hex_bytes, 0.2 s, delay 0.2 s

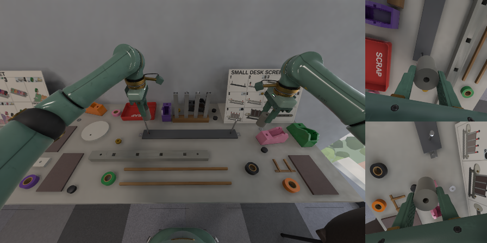R 359 368 372, 0 100 -1, 6 1 100, 37. L -168 357 400, -1 100 -1, 2 -1 -100, 37. Base. Head 0 47. Camera 549, 0 73 68, 100 0 0

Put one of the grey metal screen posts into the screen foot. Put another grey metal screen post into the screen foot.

A088977D78127FF7B1C15800800800800800800C19800800800800800
